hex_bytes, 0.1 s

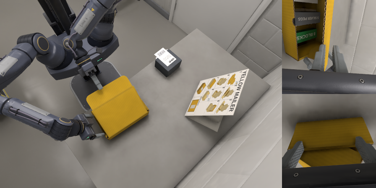R -226 876 196, 37 89 25, -56 0 83, 100. L -195 748 352, 46 59 -67, 34 -81 -48, 13. Base. Camera 964, 0 92 39, 100 0 0

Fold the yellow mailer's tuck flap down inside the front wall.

8008008008008008001747F77798627F77ED80FE1A800800800
